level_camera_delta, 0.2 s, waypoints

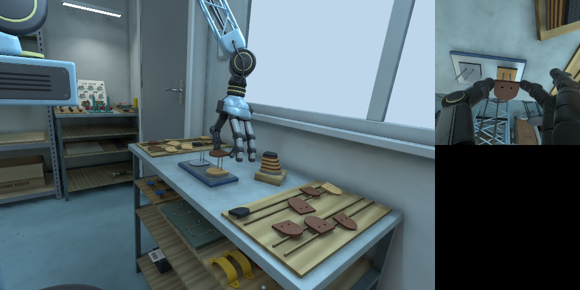R 39 204 736, -12 99 -12, 66 -1 -75, 51, tips 0 -38 176, 30 94 177, 0 36 178, -30 95 176. Base. Camera 307, 2 25 97, 100 -7 0

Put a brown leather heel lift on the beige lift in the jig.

R499503499499500501485t500508499i500500500m500488497r500500500 B500500500
